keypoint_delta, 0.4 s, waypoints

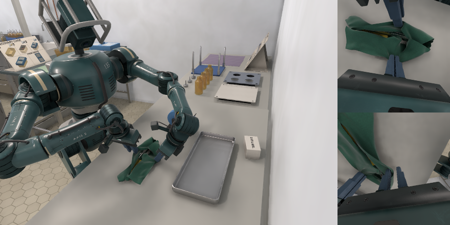R -167 522 676, 16 92 35, -91 0 40, 17. L -65 540 642, -52 83 23, 40 0 92, 2. Base. Camera 1440, -2 48 88, 100 5 0

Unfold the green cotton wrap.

R500500500492501503507501497 L500500500502500504498500496
